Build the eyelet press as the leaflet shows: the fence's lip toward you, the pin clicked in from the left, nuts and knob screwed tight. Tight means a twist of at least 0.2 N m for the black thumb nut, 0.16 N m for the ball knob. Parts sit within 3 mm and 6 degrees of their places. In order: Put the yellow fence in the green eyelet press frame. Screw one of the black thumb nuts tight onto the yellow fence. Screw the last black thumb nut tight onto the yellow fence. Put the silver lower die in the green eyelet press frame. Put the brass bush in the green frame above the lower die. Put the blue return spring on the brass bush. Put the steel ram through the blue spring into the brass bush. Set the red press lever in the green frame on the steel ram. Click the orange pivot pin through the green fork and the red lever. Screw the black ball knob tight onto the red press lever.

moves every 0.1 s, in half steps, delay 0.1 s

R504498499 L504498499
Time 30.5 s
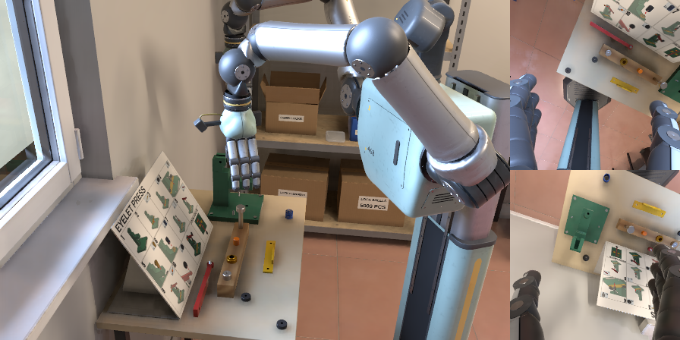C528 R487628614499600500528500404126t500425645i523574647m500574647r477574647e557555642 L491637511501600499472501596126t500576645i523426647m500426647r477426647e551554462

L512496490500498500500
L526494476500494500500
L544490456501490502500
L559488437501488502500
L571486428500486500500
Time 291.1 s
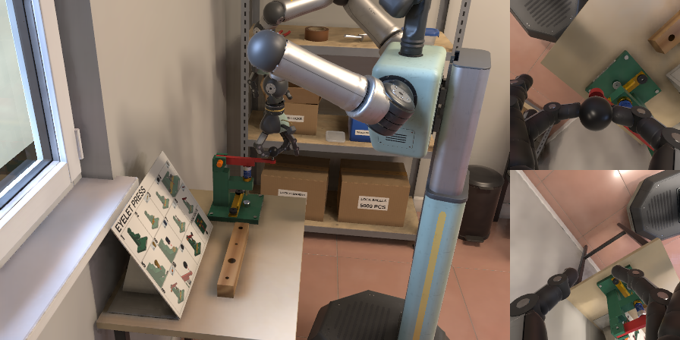C528 R510657695499600499579500439039t500471645i523602629m500527647r477602629e579569720 L518682621501600500415501447028t500525628i523423645m500479631r477422645e510579553

hold
L499500498m500512495
hold
L502502499
hold
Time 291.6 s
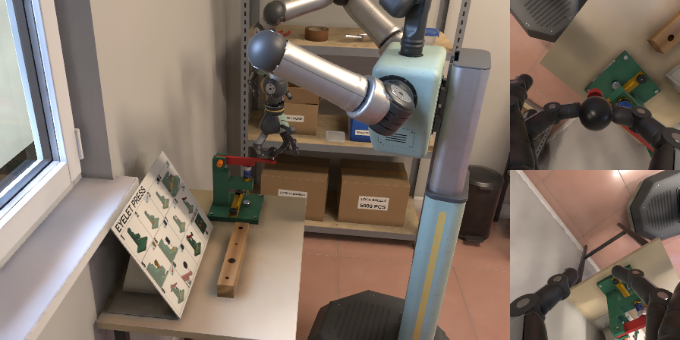C528 R510657695499600499579500439039t500471645i523602629m500527647r477602629e579569720 L517682621501600500415501447028t500525628i523423645m500479631r477422645e509580553

L504502499
L502504499
L502506499
hold
hold
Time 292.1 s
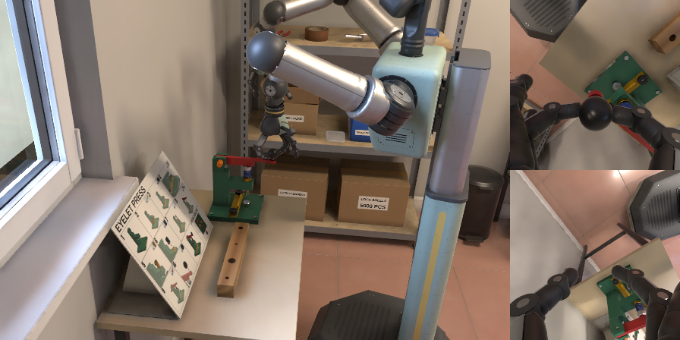C528 R510657695499600499579500439039t500471645i523602629m500527647r477602629e579569720 L518684621501600500415501447028t500525628i523423645m500479631r477422645e509581553

hold
L502500499500508500500
L502504499500516500500
L504504499500524500500m500513494e502496506
L502500499500532500500
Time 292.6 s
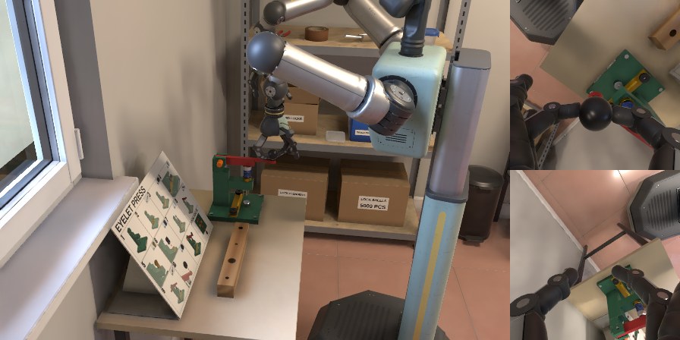C528 R510657695499600499579500439039t500471645i523602629m500527647r477602629e579569720 L518685621501600500410501457028t500524628i523423645m500479631r477422645e509580554

L502498499500534500500
L502498499500534500500
L502500499500534500500
L502500499501534502500
L502498499501534502500
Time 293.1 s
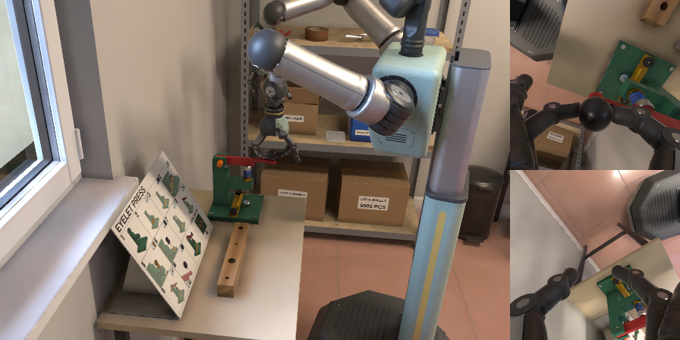C528 R510657695499600499579500439039t500471645i523602629m500527647r477602629e579569720 L518685621501600500401501488027t500524628i523423645m500479631r477422645e510579554

L502498499500534500500e503492503
L502498499500530500500
L502498499500526500500
L502500499500516500500
hold
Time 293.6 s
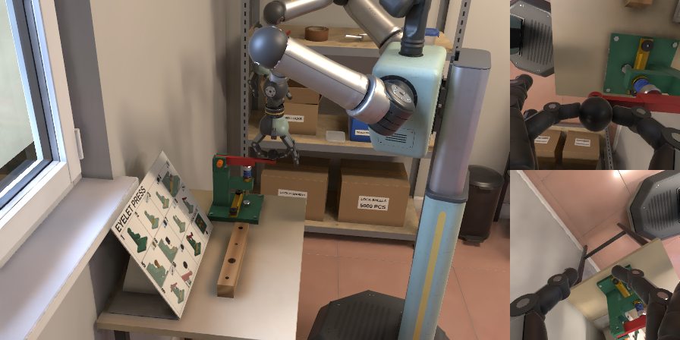C528 R510657695499600499579500439039t500471645i523602629m500527647r477602629e579569720 L518685621501600500401501514028t500524628i523423645m500479631r477422645e510578555

hold
Lt500495498m500510495
Lt500498500m500504499
Lt500501500m500500501
Lm500499500
Lt500501500
Lt500501500m500499499
Lt500503500i500498499m500497499r500498499
Lt500503500
Lt500503500m500498500
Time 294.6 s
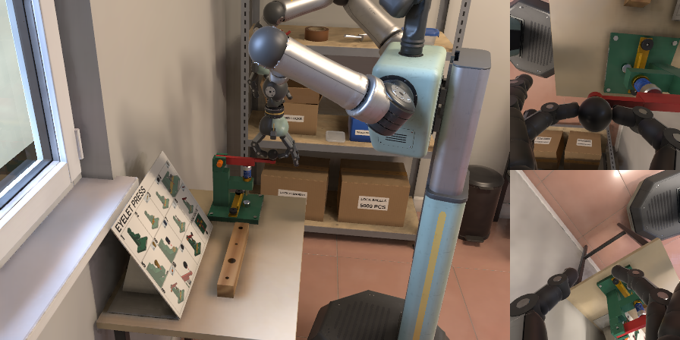C528 R510657695499600499579500439039t500471645i523602629m500527647r477602629e579569720 L518685621501600500401501514033t500527628i523422645m500476631r477422645e510578555

Lt500501500i500490495r500490494
Lt500499501i500487493r500486492
Li500483490r500486492
L502498499i500485490r500487492
Li500489492r500489492
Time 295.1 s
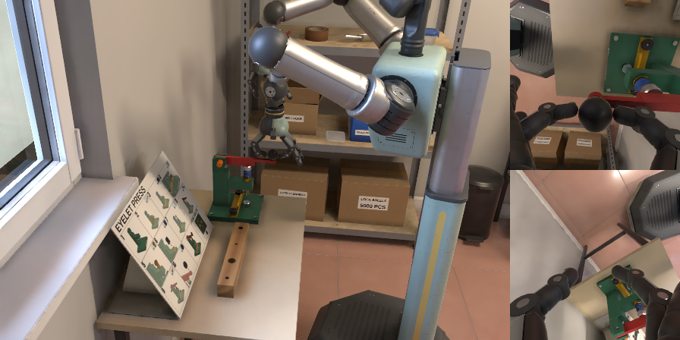C528 R510657695499600499579500439039t500471645i523602629m500527647r477602629e579569720 L518685621501600500401501514036t500528629i523407637m500474631r477408637e510578555

Li500493494r500492493
L502498501
L505498509
L505496519r500496496
L507496523r500496496
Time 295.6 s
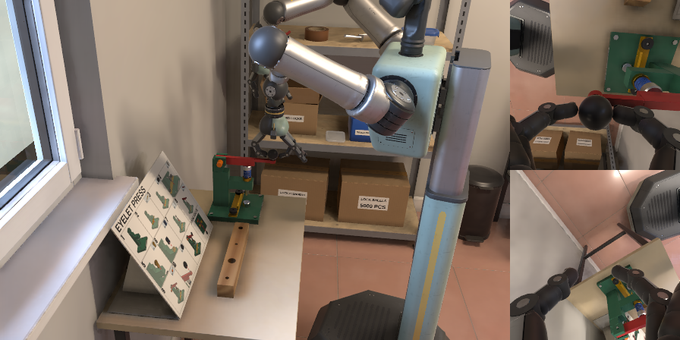C528 R510657695499600499579500439039t500471645i523602629m500527647r477602629e579569720 L518684622501600500401501514035t500527629i523398629m500474631r477402633e510578557

L504496520r500496496
L489496513
L474498503
L478500481
L489498460r500494494
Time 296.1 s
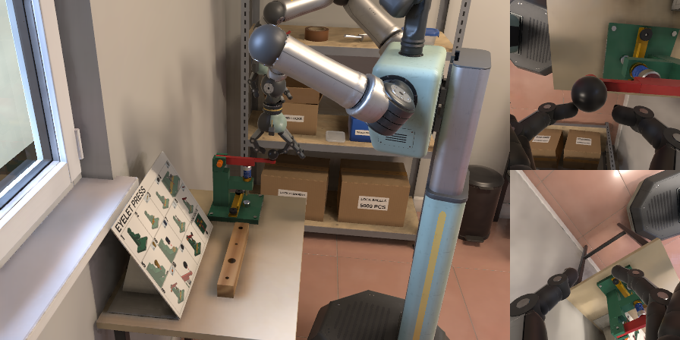C528 R510657695499600499579500439039t500471645i523602629m500527647r477602629e579569720 L515684626501600500401501514035t500527629i523398629m500474631r477402633e510578558

L496498451m500501499e504496457
L501500446
L524498462m500509497r500496496
L547498482m500509497
L544500515500502500500m500503499
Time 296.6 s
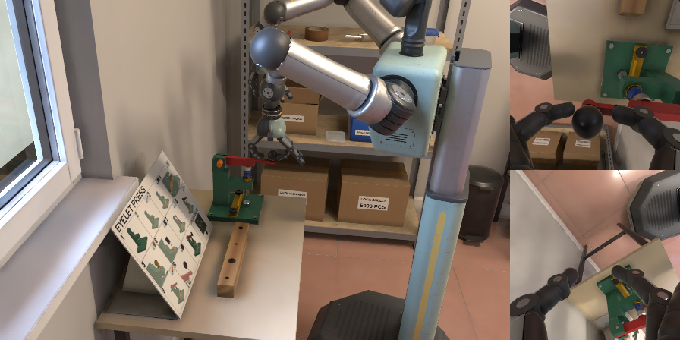C528 R510657694499600499579500439039t500471645i523602629m500527647r477602629e579569720 L518684615501600500401501513036t500527629i523398629m500474630r477401632e511577549

L526500538m500500501
L510498549m500498501
L506498559r500496496
L486500546t500492498e498500538
L461500517t500492498e499502513
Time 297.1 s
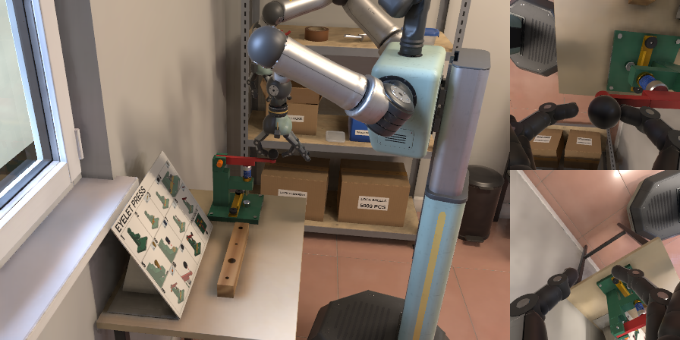C528 R509657694500600499579500439039t500471645i523602629m500527647r477602629e579569720 L520684625501600500401501514039t500531630i523398629m500474631r477402633e510577560

L462498484t500496499e499504482
L480500458t500499500r500496496e498504465
L492500448t500501501e502502456
L500500448m500505499
L524500462t500501500m500509497
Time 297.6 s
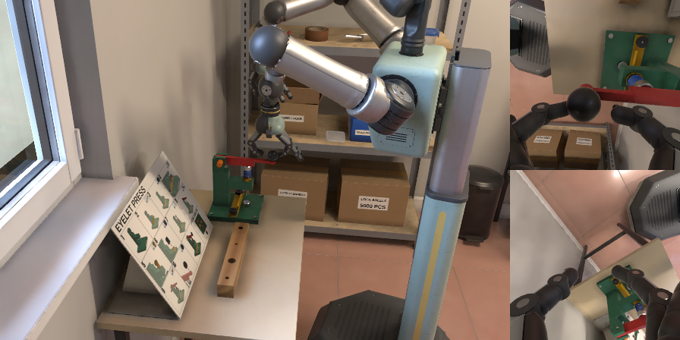C528 R510657695499600499579500439039t500471645i523602629m500527647r477602629e580569720 L515684619501600500401501514042t500527629i523398629m500467633r477402633e511578551

L549498484m500509497r500496496
L544500515m500503499
L524498539m500500501
L510498551
L506498559r500496496
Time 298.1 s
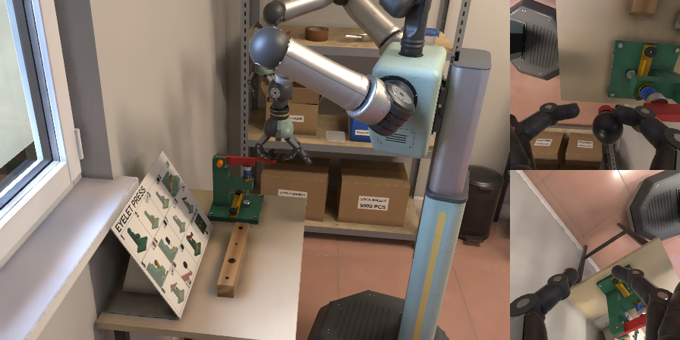C528 R509657694499600500579500439039t500471645i523602629m500527647r477602629e579569719 L521684618500600500401500513039t500533630i523398629m500476630r477402633e510577555

L487500543t500492498m500499500e498500536
L461500517t500492498e498502513
L460498484t500496499e498504484
L480500458t500499500e500504465
L492500448r500496496e502502456
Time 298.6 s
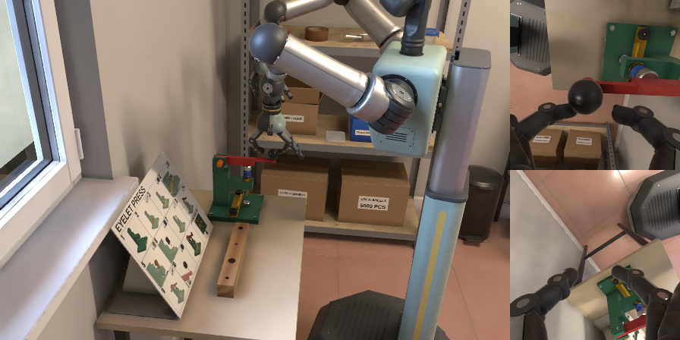C528 R510657695499600499579500439039t500471645i523602629m500527647r477602629e580569720 L515684624501600500401501514036t500526628i523398629m500472631r477403634e510577556

L501502446e503502458
L524500462t500501500m500509498e504500472
L548498486m500508497e503498495
L544498515m500503499r500496497e498498523
L526498538m500500501e496498543
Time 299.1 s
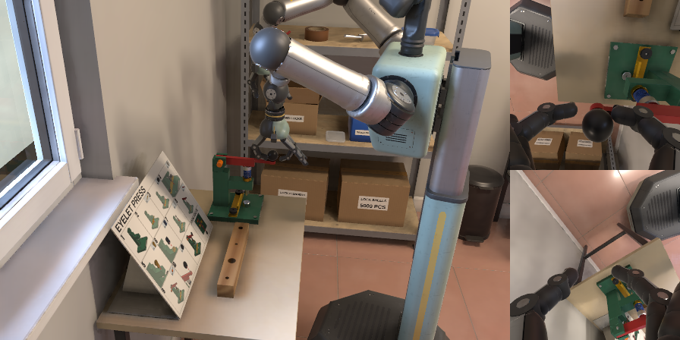C528 R509657694500600499579500439039t500471645i523602629m500527647r477602629e579569720 L520684615500600500401500514034t500527629i523398629m500475630r477403634e511577551

L510498549m500499501e496500551
L511498559r500496496
L515500539t500492499r500496497
L513500515t500491499
Lt500492499
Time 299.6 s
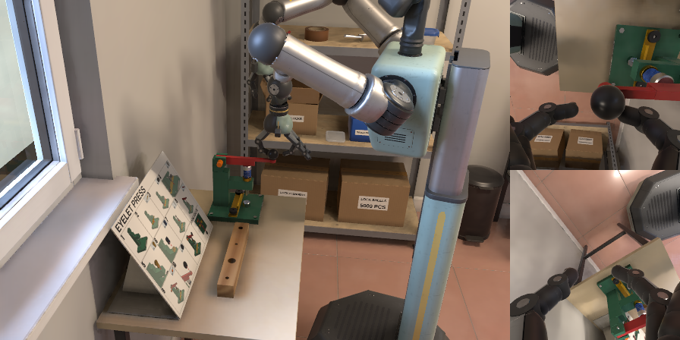C528 R510657695499600499579500439039t500471645i523602629m500527647r477602629e580569720 L522684626501600500401501514038t500530630i523398629m500475631r477400631e510577560

Lt500494499
hold
Lt500498499
L501500498
L501500498t500500499
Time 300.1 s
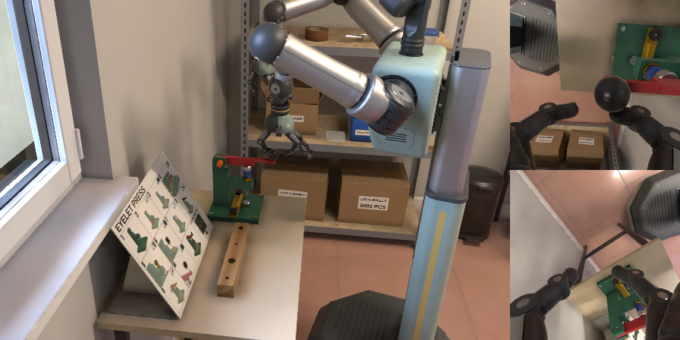C528 R510657695499600499579500439039t500471645i523602629m500527647r477602629e579569720 L522684625501600500401501514031t500524629i523398629m500475631r477397629e510577560

Lt500501500
L501498498t500502500
Lt500502500
Lt500503500
hold
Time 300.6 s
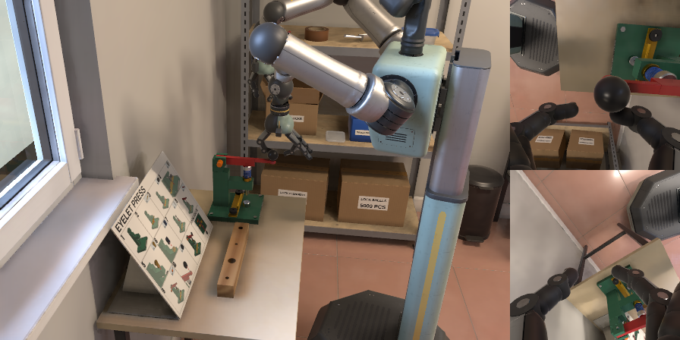C528 R510657695499600499579500439039t500471645i523602629m500527647r477602629e579569720 L522684625501600500401501514033t500525628i523398629m500475631r477397629e510577560

L484500501t500502500
L455500504
L454500492t500501501
L475498470t500500501
L491498455
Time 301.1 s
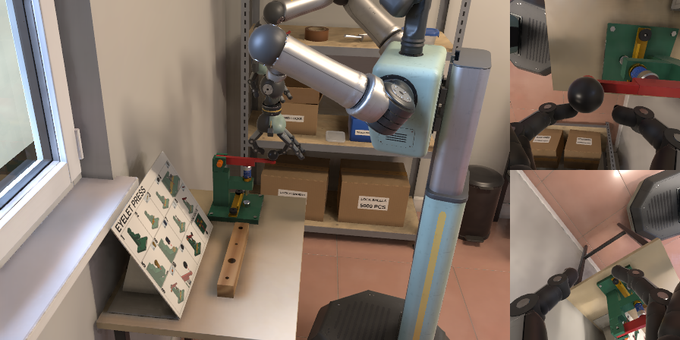C528 R510657695499600499579500439039t500471645i523602629m500527647r477602629e579569720 L514685624501600500401501514036t500528629i523398629m500473631r477397629e510578556

L498498442e506498455
L513498451m500509497e508496462
L540498472m500510496e506494484
L547500503m500505498
L532498532m500501500
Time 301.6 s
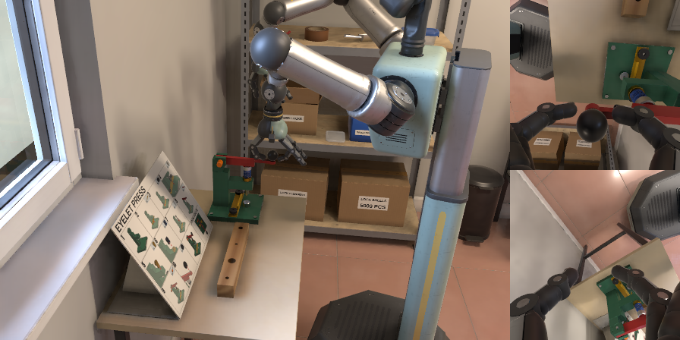C528 R509657694499600499579500439039t500471645i523602629m500527647r477602629e579569720 L519684614501600500401500514034t500527629i523398629m500475630r477397629e511577550

L517498545m500499501
L510498556
L495500549t500494498
L468500526t500492497m500499500
L457500496t500495498
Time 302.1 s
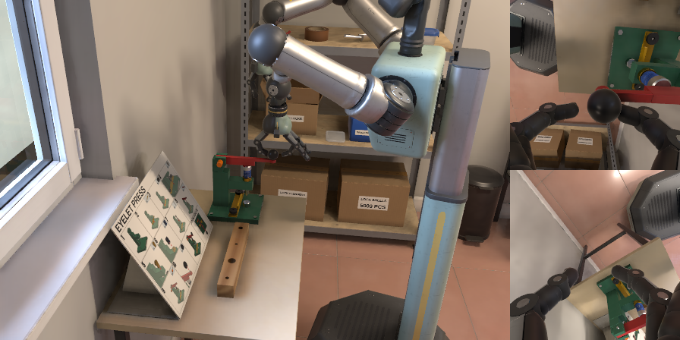C528 R510657695499600499579500439039t500471645i523602629m500527647r477602629e580569720 L519684625501600500401501514036t500529629i523398629m500475630r477397629e510577560

L472500468t500499500
L488500451e503498460
L497500445e506496457
L514498452m500509498e506498463
L540498474m500510497e504496484
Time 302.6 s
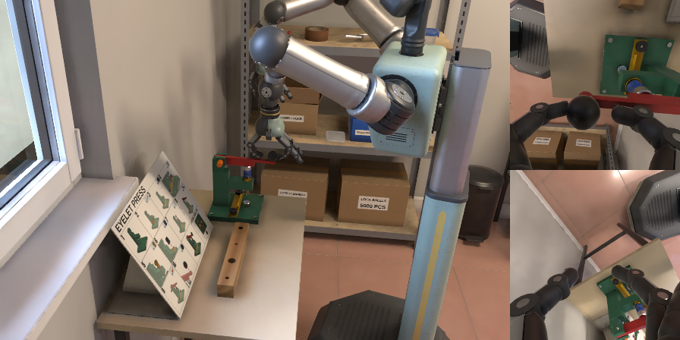C528 R510657695499600499579500439039t500471645i523602629m500527647r477602629e580569720 L514685617500600500401500514040t500527629i523398629m500469632r477397629e511577550

L549498503m500505499
L532498531m500501500
L515498546m500499500
L508498556
L494500552m500499500
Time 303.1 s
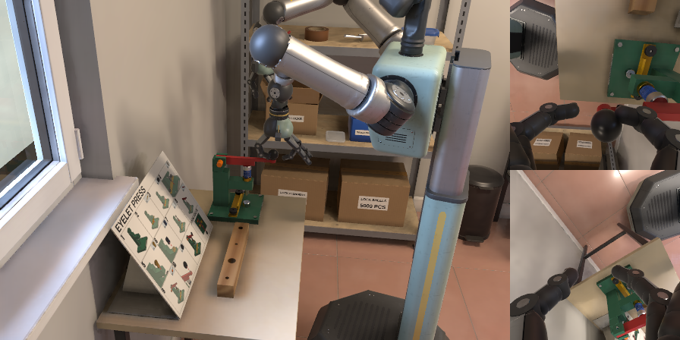C528 R509657694500600500579500439039t500471645i523602629m500527647r477602629e579569720 L520684620500600500401500513040t500533630i523398629m500475630r477397629e511577557

L468502528t500492498
L460500497t500495499
L472498468t500498500
L486498452e505498459
L495500445t500501500e506496457
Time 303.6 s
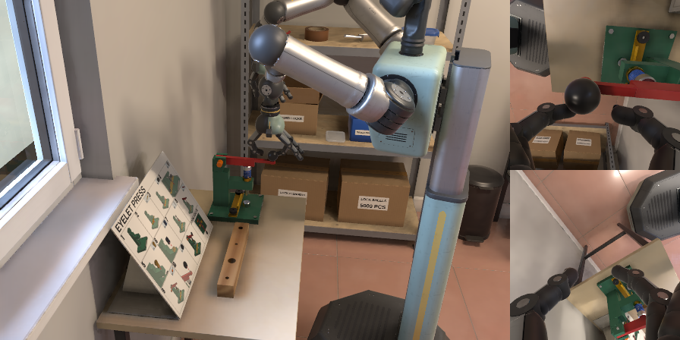C528 R510657695499600499579500439039t500471645i523602629m500527647r477602629e580569720 L514684623501600501401501514040t500527629i523398629m500469632r477397629e510577555

L514500452m500509498
L542498473m500510497
L547498503m500505499
L530498531m500501500
L515500546m500499500
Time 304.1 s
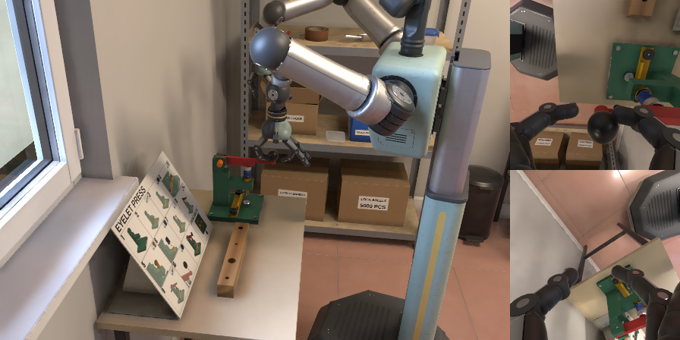C528 R509657694499600499579500439039t500471645i523602629m500527647r477602629e579569720 L521685616500600500401500514034t500528629i523398629m500476630r477397629e511577552

L510498556
L495500549t500494499m500499500
L468500528t500492499e498502523
L458498497e501500496
L472500468t500499500
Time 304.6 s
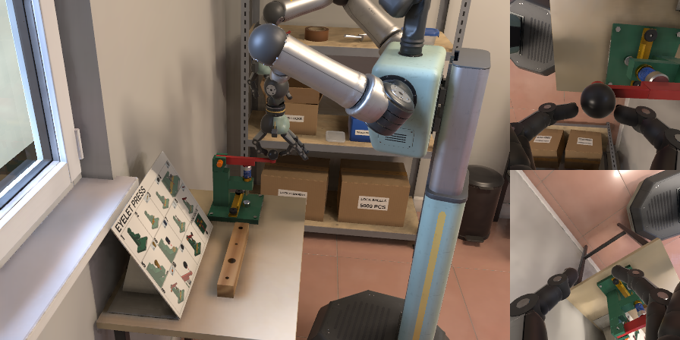C528 R510657695499600499579500439039t500471645i523602629m500527647r477602629e580569720 L516685626501600500401501514035t500527629i523398629m500475630r477397629e510577559

L488500451
L496500443
L512500455m500509498
L541498476m500510497
L549498503m500505499
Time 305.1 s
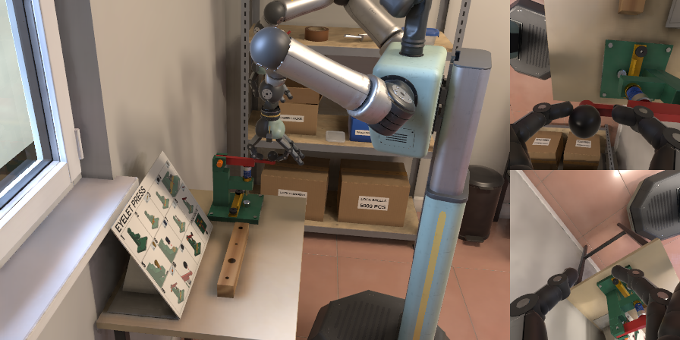C528 R510657694499600499579500439039t500471645i523602629m500527647r477602629e579569720 L516685615501600500401501514036t500527629i523398629m500473631r477397629e511577549

L532498531m500501500e498494538
L515498546m500498501e498494551
L510498556
L514500548t500494499
Lt500492498
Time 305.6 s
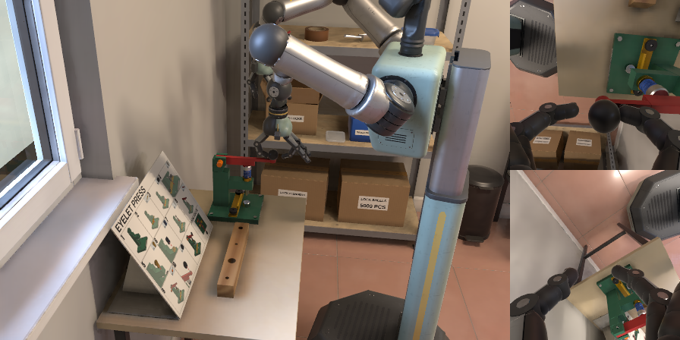C528 R509657694500600499579500439039t500471645i523602629m500527647r477602629e579569720 L521685623501600500401500513041t500533630i523398629m500475631r477397629e511576559

Lt500492498
hold
Lt500495499
L499500498t500497499
hold
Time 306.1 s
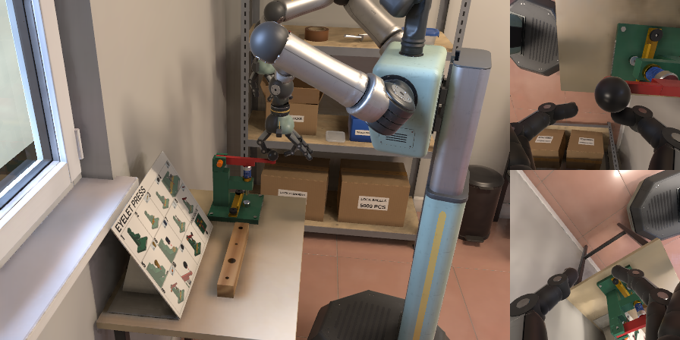C528 R510657695499600499579500439039t500471645i523602629m500527647r477602629e579569720 L522685625501600500401501514033t500525628i523398629m500474631r477397629e511576560

L494500500t500499500
L468500503
L451502497t500501501
L463502479t500503501
L485500461
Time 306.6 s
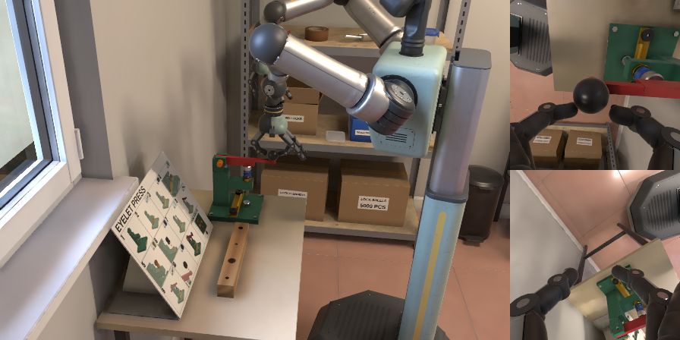C528 R510657695499600499579500439039t500471645i523602629m500527647r477602629e579569720 L515685625501600500401501514033t500524629i523398629m500474631r477397629e510578558

L495498447m500502499e506494457
L505498445m500507498e507496459
L530498467t500501500m500511497e504498476
L549500490
L539498520m500502500
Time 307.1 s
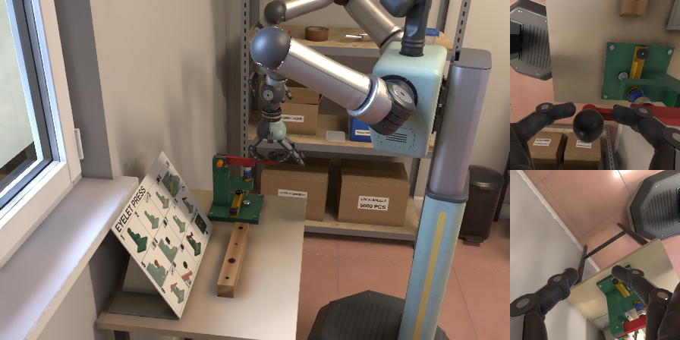C528 R510657694499600499579500439039t500471645i523602629m500527647r477602629e579569720 L518685615501600500401500514035t500527629i523398629m500475630r477397629e511577550

L520498542m500499500
L510498549
L503498553t500496499
L477498538t500492497
L458498512t500493497
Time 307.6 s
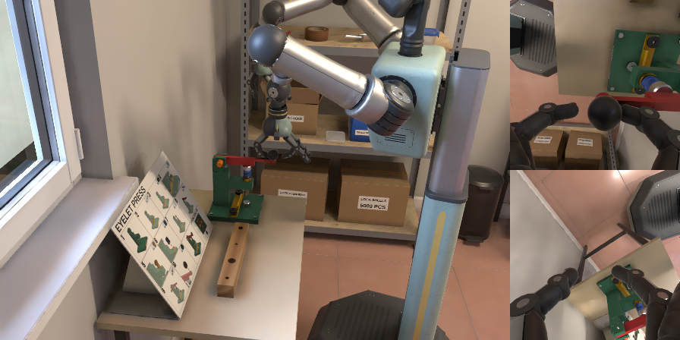C528 R509657694500600499579500439039t500471645i523602629m500527647r477602629e579569720 L520686625501600500401501514038t500530630i523398629m500475630r477397629e510577560

L467498478t500497499e501500481
L484498457t500500501e504496463
L494500450t500501501m500501500
L504500447m500507498
L529498465m500510497
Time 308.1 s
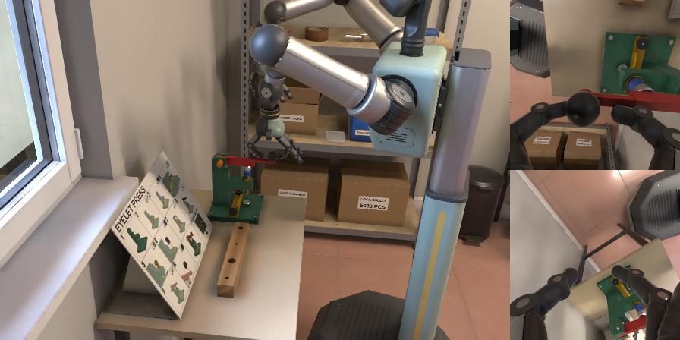C528 R510657695499600499579500439039t500471645i523602629m500527647r477602629e580569720 L514686618501600500401501514041t500527629i523398629m500468632r477397629e511577551

L549498490
L539498520m500501500
L522498542
L510500551
L511498553t500496499e500498550
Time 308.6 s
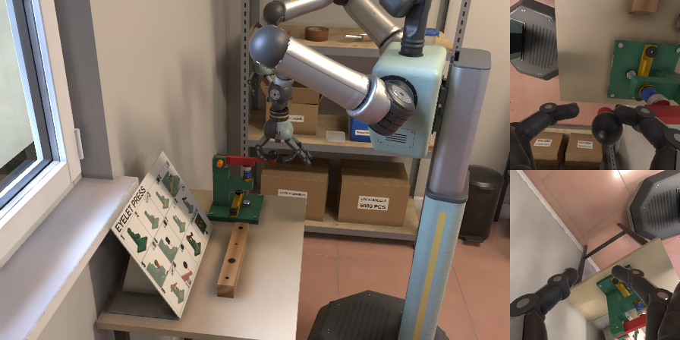C528 R509657694499600499579500439039t500471645i523602629m500527647r477602629e579569720 L520685619500600500401500513040t500533630i523398629m500475630r477397629e510577556

L513498532t500492497m500499500
L510496512t500492497
Lt500492497
Lt500496499
L499500496
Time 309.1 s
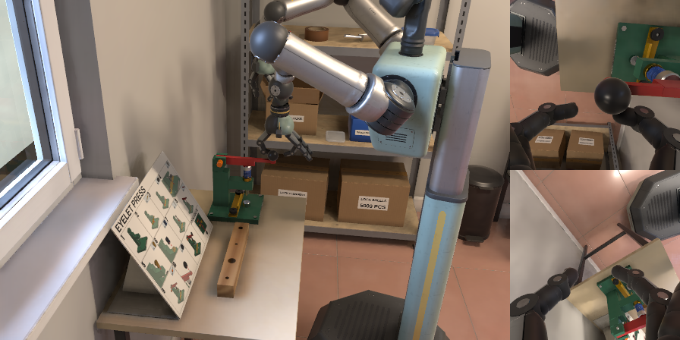C528 R510657695499600499579500439039t500471645i523602629m500527647r477602629e580569720 L522685625501600500401501514034t500526628i523398629m500474630r477397629e511576561

hold
Lt500502500m500499500
L491498496500498500500t500506501m500495500
L477498492500494500500t500509501m500494500
L480500481500486500500t500508501
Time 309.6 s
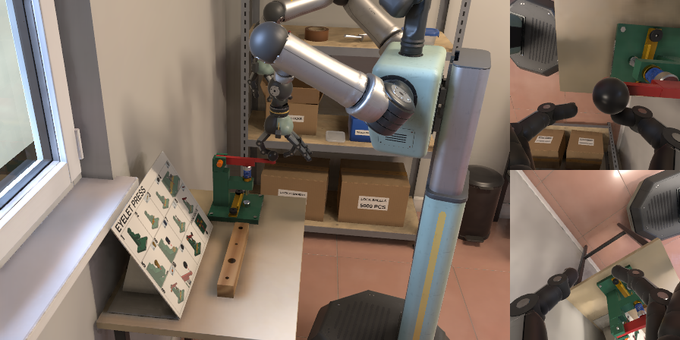C528 R510657695499600499579500439039t500471645i523602629m500527647r477602629e579569720 L520685625501600500401501513038t500528628i523398629m500472630r477397629e511577559

L490500472500480500500t500505500
L497498476500486500500t500502500
L501498489500494500500
hold
Lt500499500
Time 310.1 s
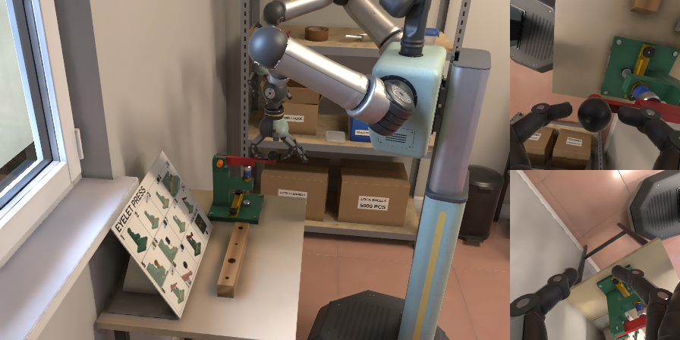C528 R510657694499600499579500439039t500471645i523602629m500527647r477602629e579569720 L518686620501600500400501502048t500534629i523398629m500468630r477397629e510578555

hold
hold
L504498499
hold
L504498501
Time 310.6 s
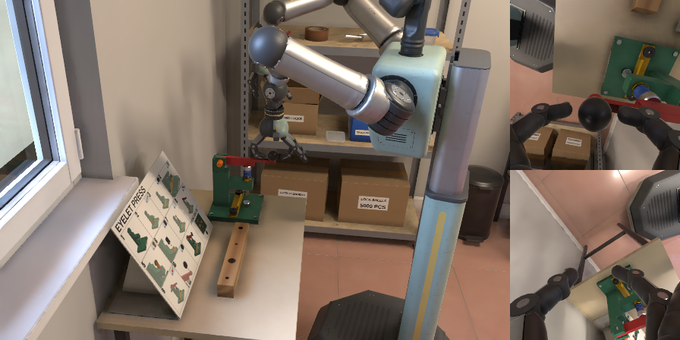C528 R510657695499600499579500439039t500471645i523602629m500527647r477602629e579569720 L518686620501600500400501502047t500533629i523398629m500468630r477397629e510578555

hold
L502498499
hold
Lt500498500m500503500
Lt500496500m500505500
hold
Lt500495500m500505500
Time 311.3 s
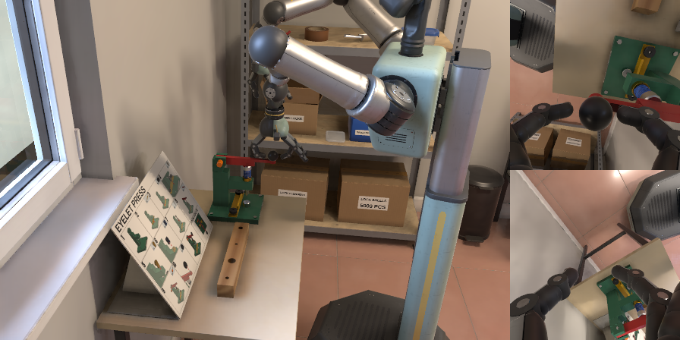C528 R510657695499600499579500439039t500471645i523602629m500527647r477602629e579569720 L518685620501600500400501502042t500531629i523398629m500471631r477397629e510578555

Lt500494500m500505500
Lm500505500
Lm500505500
Lt500502500m500505500
Lt500500499m500503499
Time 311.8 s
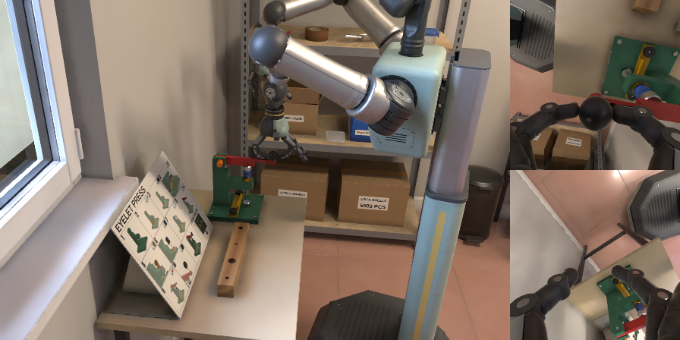C528 R510657695499600499579500439039t500471645i523602629m500527647r477602629e579569720 L518685620501600500400501502031t500527629i523398629m500478631r477397629e510578555

Lt500494497i500503503m500512494r500505504
Lt500486493i500505504m500520488r500506505
Lt500484493i500506505m500523486r500506505
Lt500483492i500506505m500524486r500506505
L502498499500504500500t500484493i500506505r500506505
L504498499500514500500i500507505r500507505
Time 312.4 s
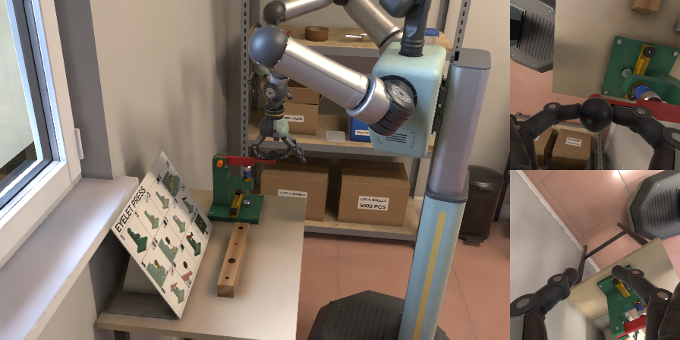C528 R510657695499600499579500439039t500471645i523602629m500527647r477602629e579569720 L518686620501600500400501502027t500524628i523404634m500480629r477404635e510578555

L504496499500524500500i500507505r500507504
L502496499500530500500i500507504r500507504
L502498499500530500500i500507504r500507504e503492503
L502498499500528500500i500507504r500507504
L502496501500522500500i500507504r500507504
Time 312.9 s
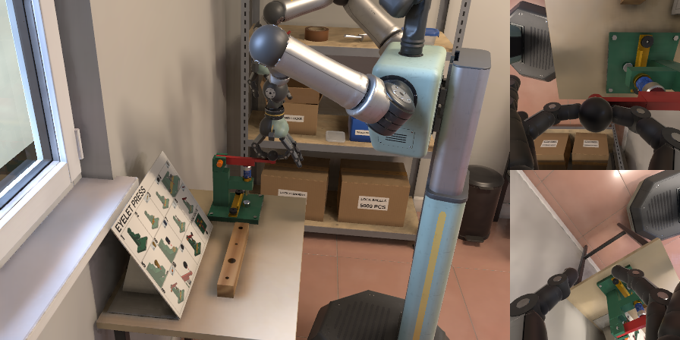C528 R510657695499600499579500439039t500471645i523602629m500527647r477602629e579569720 L518686620501600500403501526027t500524628i523414641m500479629r477414641e511576556

hold
hold
Li500503501r500503501
L502498499500502500500
Lt500491496i500501500m500516493r500501500
Lt500498499i500498499m500503499r500498499
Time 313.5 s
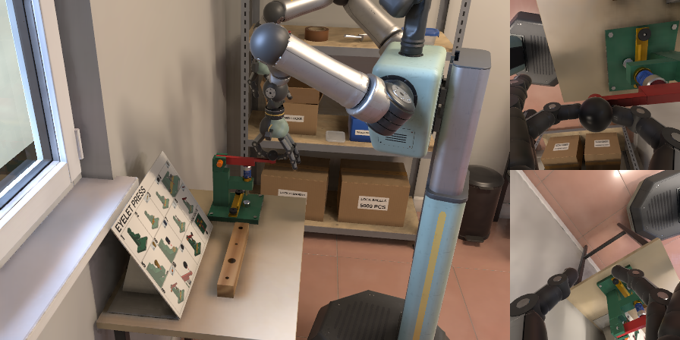C528 R510657695499600499579500439039t500471645i523602629m500527647r477602629e579569720 L518685620501600500405501532027t500524628i523422645m500479630r477422645e511576556

Lt500501500m500501500
Lm500500499
Lt500501500i500499500r500499500
Lt500501500m500500499
Lt500504499m500497499
Lt500508501i500491495m500493500r500490495
Li500487492m500492500r500486492
